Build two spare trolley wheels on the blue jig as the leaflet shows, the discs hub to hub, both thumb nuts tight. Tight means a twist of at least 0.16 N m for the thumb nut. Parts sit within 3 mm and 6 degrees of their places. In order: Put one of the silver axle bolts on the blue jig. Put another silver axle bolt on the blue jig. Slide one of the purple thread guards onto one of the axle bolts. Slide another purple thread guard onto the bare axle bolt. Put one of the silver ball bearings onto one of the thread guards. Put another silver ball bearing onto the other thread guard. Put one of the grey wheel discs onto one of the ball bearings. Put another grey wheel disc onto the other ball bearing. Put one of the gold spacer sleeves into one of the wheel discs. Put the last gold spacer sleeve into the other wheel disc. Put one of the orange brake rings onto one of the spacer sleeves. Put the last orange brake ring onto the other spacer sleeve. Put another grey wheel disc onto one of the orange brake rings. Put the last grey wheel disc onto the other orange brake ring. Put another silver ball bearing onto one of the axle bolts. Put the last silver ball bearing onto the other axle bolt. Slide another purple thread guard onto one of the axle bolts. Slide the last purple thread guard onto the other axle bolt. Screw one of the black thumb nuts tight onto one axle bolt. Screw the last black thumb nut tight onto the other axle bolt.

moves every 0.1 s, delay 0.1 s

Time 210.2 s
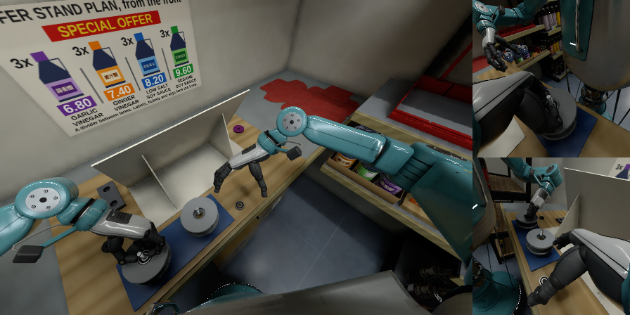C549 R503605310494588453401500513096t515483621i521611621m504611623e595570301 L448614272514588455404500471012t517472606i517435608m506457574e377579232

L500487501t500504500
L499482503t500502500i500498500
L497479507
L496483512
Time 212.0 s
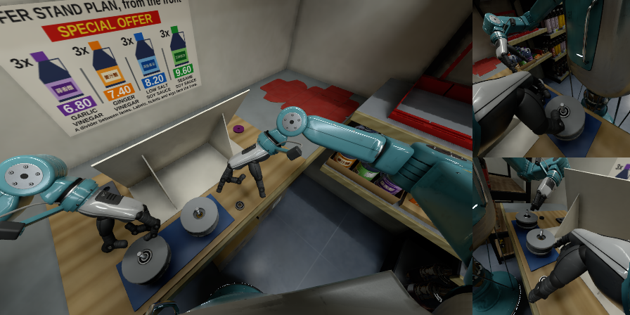C549 R503605310494588453401500513073t515487623i516606623m506544577e595570301 L447603277514588455404500471019t517477607i517430608m506457574e377577237

hold
hold
R502507506500503500500t500509502i500490502 L491493499
R504516513500506500500t500515502i500485502 L480486497
R505526516500508500500t500516499i500484497e505505494 L468481495e485474484
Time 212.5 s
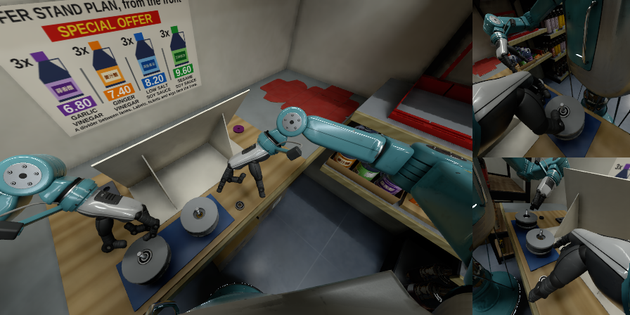C549 R504606311493588453401500515070t516489623i516604624m506544574e595570301 L445602277514588455404500471019t517477607i517430608m506457574e376576237

R505531515500510500500t499511495i499488492 L462481493e484469480
R504528511501509500500t500509490i500489485 L464484494
R503521506501506500500t501511484i501489486 L472489495
R501511503500503500500t501511487i500496492 L484494497
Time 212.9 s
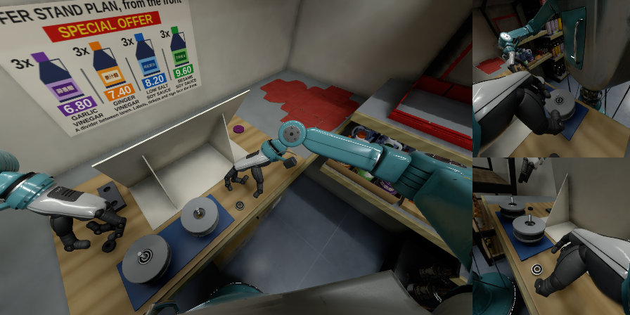C549 R505618317487588455404500527041t515507620i515583617m506544574e597574298 L431595275514588456404500471019t517477607i517430608m506457574e370565229

Rt500505492i501497496
R500500500t499503497i500498499
Ri500498498
Rt500504499i500496499m500500498
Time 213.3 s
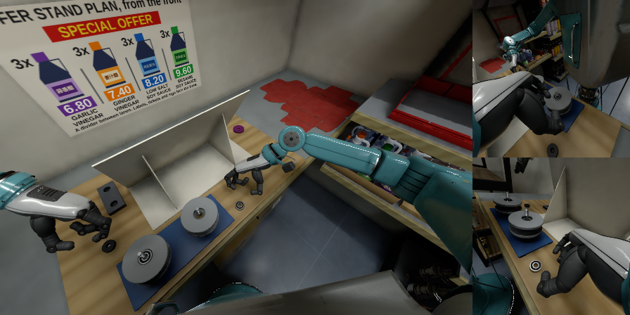C549 R506621318486588455404500530029t516517607i516576608m506544574e597575297 L427594274514588455404500471019t517477607i517430608m506457574e369562227

Rt500501500i500499500m500499500
hold
Ri500501500m500500501
Ri500501500
hold
R499501499
R497504493
R495508486
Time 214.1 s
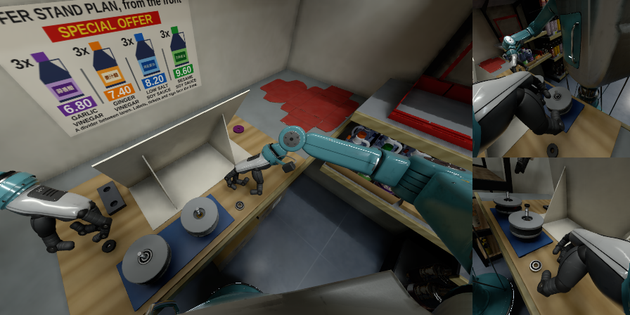C549 R506621318486588455404500530026t516518607i516575608m506544574e597575297 L427594274514588455404500471019t517477607i517430608m506457574e369562227

R495513484
R495517486
R496519490
R497517494
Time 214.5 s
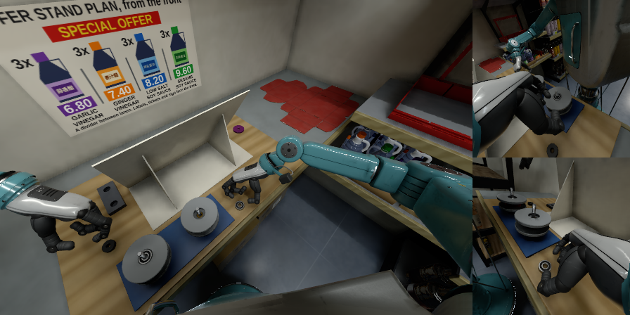C549 R503626312486588455404500530026t516518607i516575608m506544574e597578296 L427594274514588455404500471019t517477607i517430608m506457574e369562227

R499513498
R500509499
hold
hold
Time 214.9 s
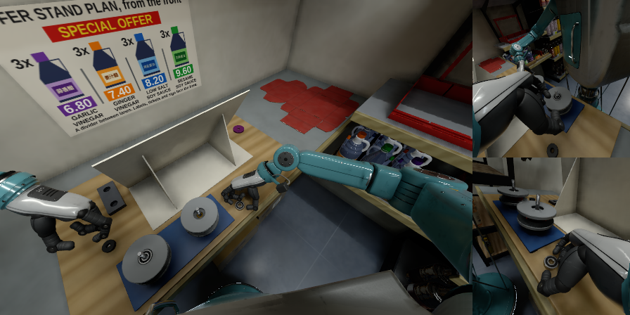C549 R503631311486588455404500530026t516518607i516575608m506544574e596580294 L427594274514588455404500471019t517477607i517430608m506457574e369562227

Rt500503500i500497500
Rt500505500i500495500
hold
Ri500495500
Ri501495500
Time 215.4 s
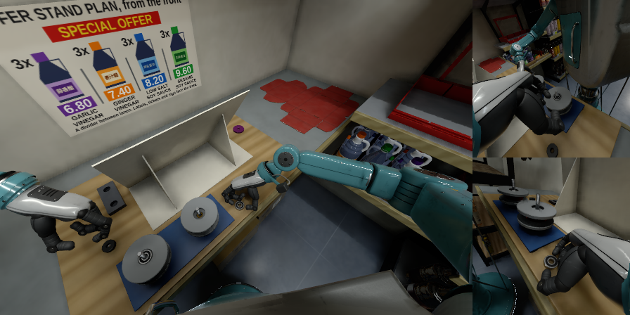C549 R503631311486588455404500530023t517520607i517571607m506544574e596580294 L427594274514588455404500471019t517477607i517430608m506457574e369562227

Rt500503500i501495500
Rt499498500i500495500
Ri500495500
Ri500495500
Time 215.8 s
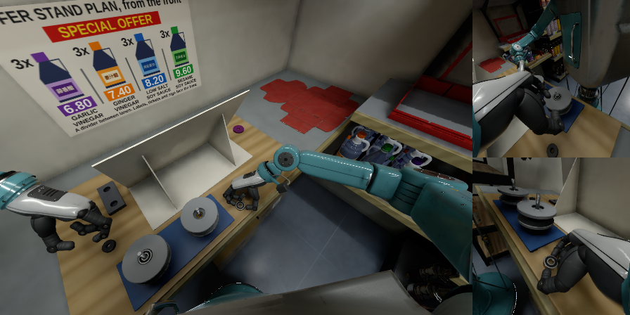C549 R503631311487588455404501530019t517521606i518566608m507544574e596580294 L427594274514588455404500471019t517477607i517430608m506457574e369562227

R500501500i500495500
R500500500i501495500
R500497500i501495500
R500493499t499502500i500499499
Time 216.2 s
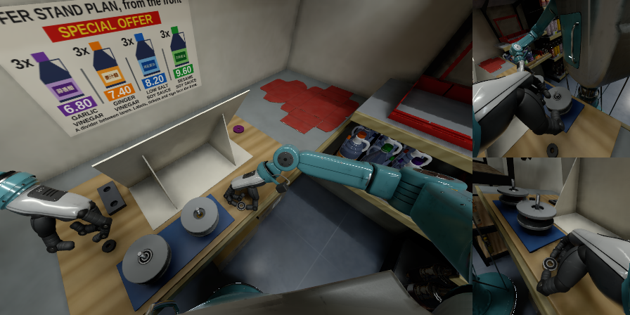C549 R503631311486588455404500530019t517519606i518561608m507544574e596580295 L427594274514588455404500471019t517477607i517430608m506457574e369562227

R500489500t500505499i500498498m500500497
R500488500t501504499i500500498
R500488500t501503499i501497499m500500497
R500488500m500500497
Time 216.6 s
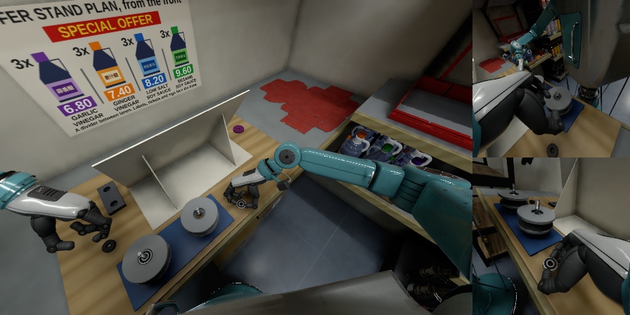C549 R503628311486588455404500530016t516521606i518561608m507544572e597579295 L427594274514588455404500471019t517477607i517430608m506457574e369562227

R500492500m500500497
hold
Ri500496498m500500497
hold
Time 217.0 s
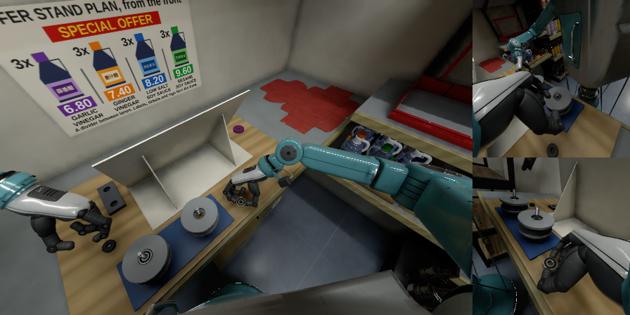C549 R503624310486588455404500530016t517521606i518561609m507544569e597578295 L427594274514588455404500471019t517477607i517430608m506457574e369562227

R500499500
R496493499
R492486497
R486478494
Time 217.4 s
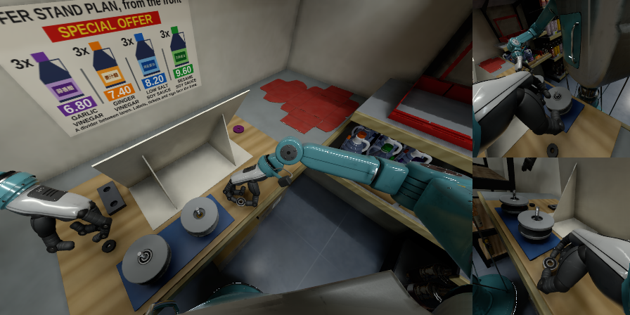C549 R502623310486588455404500530016t517521606i518561608m507544567e597577296 L427594274514588455404500471019t517477607i517430608m506457574e369562227

R481473491
R477472490
R475474489e484492514
R472477487e481493514
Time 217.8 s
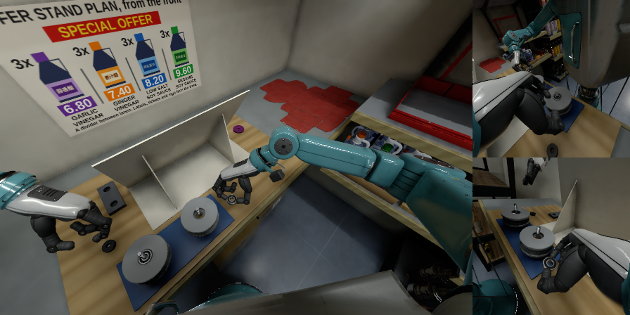C549 R495613307486588455405500530016t517521606i518561608m507544567e593575300 L427594274514588455404500471019t517477607i517430608m506457574e369562227

R470480487e477496513
R468485486499500501500e474499511
R468491486
R475497488
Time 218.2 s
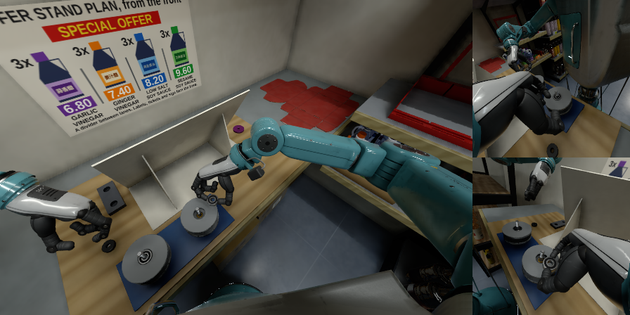C549 R482604302486588455404500530016t517521606i518561608m507544567e583573306 L427593274514588455404500471019t517477607i517430608m506457574e369562227

R483501492
R492501497 L500500500
hold
R500500500
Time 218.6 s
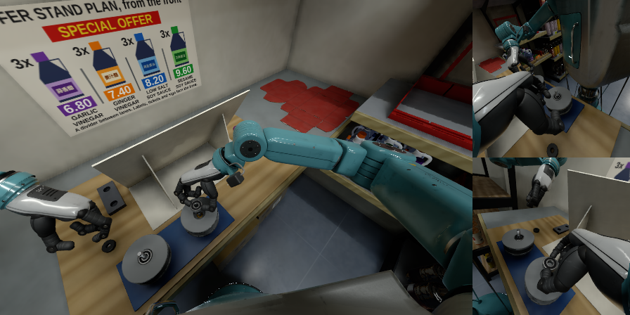C549 R474604298486588454404500529016t517521606i518561608m507544567e576574307 L427594274514588455404500471019t517477607i517430608m506457574e369562227

hold
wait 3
R500502500
R500504500
R500506500
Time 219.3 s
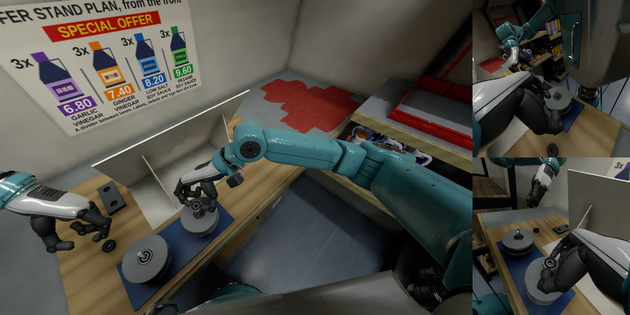C549 R474604298486588454405500530016t517521606i518561608m507544567e576574307 L427594274514588455404500471019t517477607i517430608m506457574e369562227

R500508500
R500508500501500500500
R500507499
R500505499
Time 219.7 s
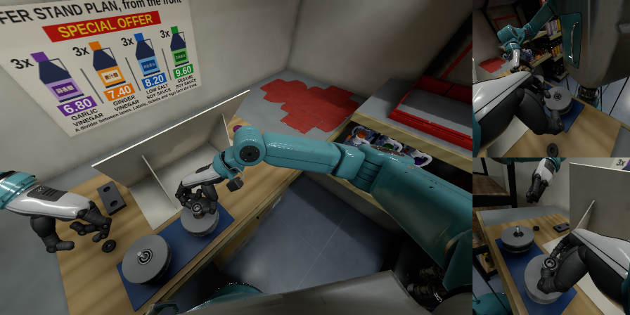C549 R474607298486588455405500530016t517521606i518561608m507544567e576575306 L427594274514588455404500471019t517477607i517430608m506457574e369562227

R500502500
hold
hold
R500508500
R500516500t499501500
